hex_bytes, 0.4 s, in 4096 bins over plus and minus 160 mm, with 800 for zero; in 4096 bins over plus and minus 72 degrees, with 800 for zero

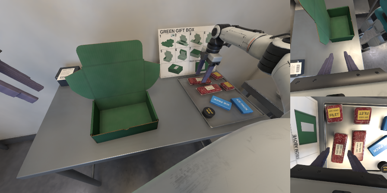R 353 439 582, 0 100 0, 11 0 -99, 74. L -364 266 264, 41 91 11, 26 0 -97, 44. Base. Head -27 47. Camera 492, 0 73 68, 100 0 0

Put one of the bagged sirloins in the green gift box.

7EA80392A7FB80E7F19AA800800800800800800A7E800800800800800
